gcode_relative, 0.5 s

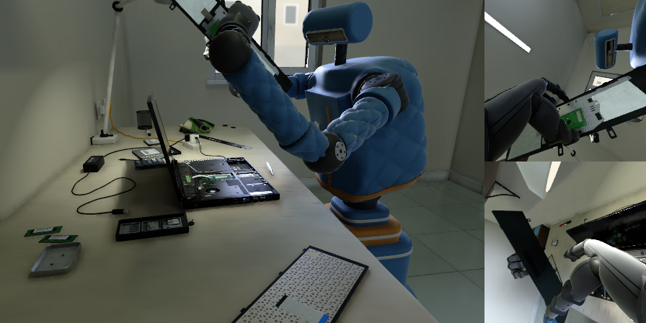R 529 154 408, -42 88 -22, 82 26 -51, 96, tips 17 -13 122, 29 101 125, 6 107 125, -13 40 67. L 541 286 414, 17 -97 -16, 53 23 -81, 40, tips 16 -8 124, 27 -84 125, 6 -45 64, -14 -43 57. Camera 651 1072 350, -16 -94 -29, -99 16 0

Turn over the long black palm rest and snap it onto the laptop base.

T1 G91 G1 X6.5 Y15.5 Z-0.8 A6.3 B10.0 C-6.5 S96.0
T2 G91 G1 X8.4 Y-25.5 Z21.8 A-6.8 B-3.0 C-2.1 S25.1
